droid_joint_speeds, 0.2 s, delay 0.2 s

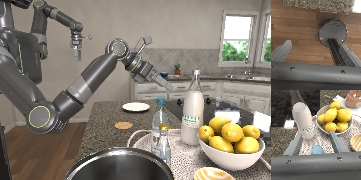R joints 42 31 97 -152 82 9, 713 -318 1200, 82 6 -58, 8 -100 1, 62. L joints 8 145 135 140 -61 29, 311 320 1276, 0 0 -100, 0 -100 0, 110. Torso joints 823. Camera 519 -894 1308, 15 97 -21, 99 -15 0

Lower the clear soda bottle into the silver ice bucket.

[-0.12, -0.06, -0.04, -0.06, -0.15, -0.05, 0.43, 0.00, 0.00, 0.00, 0.00, 0.00, 0.00, 0.00, 0.000]
